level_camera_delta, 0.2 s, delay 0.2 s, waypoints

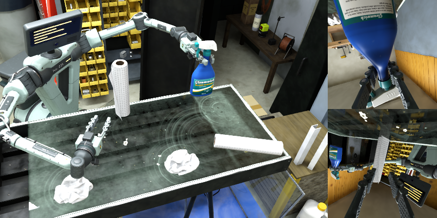R -214 856 871, 17 7 98, -98 0 17, 40. L 213 706 1105, 48 6 -87, 88 0 48, 28. Camera 1903, 3 67 74, 100 -4 0

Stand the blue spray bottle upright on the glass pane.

R530500540501495500500 L550560540499492500472
